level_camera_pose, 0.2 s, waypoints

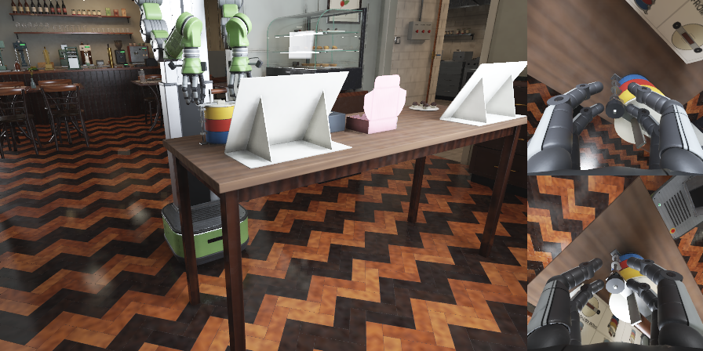R -259 169 1298, -1 100 0, 13 0 99, 34, tips 18 -25 147, 18 25 147, -18 25 146, -18 -25 146. L -89 169 1368, 0 100 0, -40 0 -92, 34, tips 18 25 147, 18 -25 146, -18 -25 147, -18 25 146. Base. Camera 1160, -1 34 94, 100 2 0
R435542575499600500513500599034t500500500i500500500m500500500r500500500 L478542592500600500460500408034t500500500i500500500m500500500r500500500 B500500500

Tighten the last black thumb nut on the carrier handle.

R435542574500600500499500600034r500501501 L478542593500600500476500403034
